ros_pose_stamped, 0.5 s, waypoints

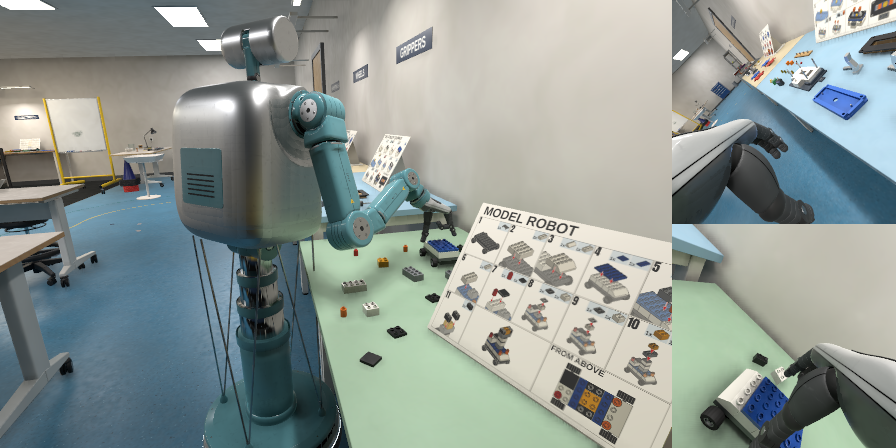R 402 -420 84, 8 -7 -99, 75 -66 11, 64, tips 15 -9 124, 15 97 126, 6 43 74. L 410 350 209, 0 1 -100, -78 -63 -1, 75, tips 15 -2 124, 23 -92 125, 6 -92 125. Base. Camera -719 -876 458, 76 59 -27, 60 -80 -4
right_pose: {position: {x: 0.4015, y: -0.4205, z: 0.0836}, orientation: {x: 0.910, y: 0.412, z: 0.022, w: 0.048}}
right_gripper: {position: 0.0643}
right_thumb: {thumb_x: 0.0151, thumb_y: -0.0090, thumb_z: 0.1236}
right_index: {index_x: 0.0152, index_y: 0.0972, index_z: 0.1263}
right_middle: {middle_x: 0.0061, middle_y: 0.0434, middle_z: 0.0741}
left_pose: {position: {x: 0.4104, y: 0.3496, z: 0.2090}, orientation: {x: -0.903, y: 0.430, z: 0.000, w: 0.004}}
left_gripper: {position: 0.0749}
left_thumb: {thumb_x: 0.0150, thumb_y: -0.0018, thumb_z: 0.1240}
left_index: {index_x: 0.0235, index_y: -0.0916, index_z: 0.1251}
left_middle: {middle_x: 0.0060, middle_y: -0.0919, middle_z: 0.1250}
base: {forward: 0.0000, left: 0.0000, turn_left: 0.000}

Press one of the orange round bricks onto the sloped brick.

right_pose: {position: {x: 0.4074, y: -0.3816, z: 0.0836}, orientation: {x: 0.889, y: 0.456, z: 0.018, w: 0.034}}
right_gripper: {position: 0.0354}
right_thumb: {thumb_x: 0.0152, thumb_y: 0.0119, thumb_z: 0.1240}
right_index: {index_x: 0.0153, index_y: 0.0764, index_z: 0.1254}
left_pose: {position: {x: 0.4101, y: 0.3494, z: 0.2088}, orientation: {x: -0.903, y: 0.430, z: 0.000, w: 0.004}}
left_gripper: {position: 0.0748}
left_thumb: {thumb_x: 0.0150, thumb_y: -0.0020, thumb_z: 0.1240}
left_index: {index_x: 0.0235, index_y: -0.0914, index_z: 0.1251}
left_middle: {middle_x: 0.0060, middle_y: -0.0926, middle_z: 0.1245}
